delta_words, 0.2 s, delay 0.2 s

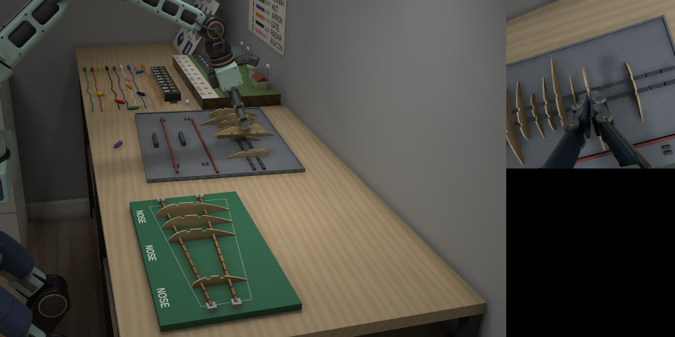R -5 608 1631, 32 94 8, 21 1 -98, 2. Base. Camera 1537, 1 42 91, 100 -3 0

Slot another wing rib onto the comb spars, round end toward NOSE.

R left 14 up 26 near 82 tipaway 5 cw 21 tipleft 6 close 2
